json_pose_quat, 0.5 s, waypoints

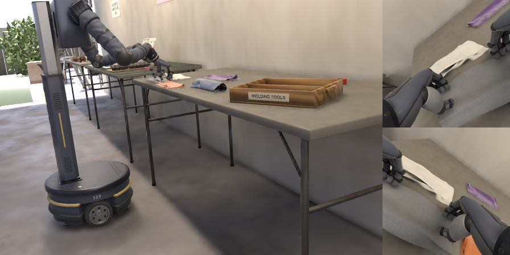R 546 -114 822, 2 9 -100, 100 -8 2, 24, tips 15 27 124, 21 66 126, 4 67 125, -12 67 121, -28 69 110. L 559 57 822, 1 -9 -100, -100 7 -2, 24, tips 15 -27 124, 21 -67 125, 4 -66 125, -13 -67 122, -28 -69 109. Base. Camera -272 -2321 1086, 39 89 -25, 90 -42 -8
{"right": {"position": [0.546, -0.114, 0.822], "rotation": [0.023, -0.733, -0.679, -0.038], "gripper": 0.024, "thumb": [0.015, 0.027, 0.124], "index": [0.021, 0.066, 0.126], "middle": [0.004, 0.067, 0.125], "ring": [-0.012, 0.067, 0.121], "little": [-0.028, 0.069, 0.110]}, "left": {"position": [0.559, 0.057, 0.822], "rotation": [0.026, 0.680, -0.732, 0.036], "gripper": 0.024, "thumb": [0.015, -0.027, 0.124], "index": [0.021, -0.067, 0.125], "middle": [0.004, -0.066, 0.125], "ring": [-0.013, -0.067, 0.122], "little": [-0.028, -0.069, 0.109]}, "base": [0.000, 0.000, 0.000]}

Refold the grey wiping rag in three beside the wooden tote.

{"right": {"position": [0.547, -0.114, 0.819], "gripper": 0.025}, "left": {"position": [0.559, 0.057, 0.819]}}
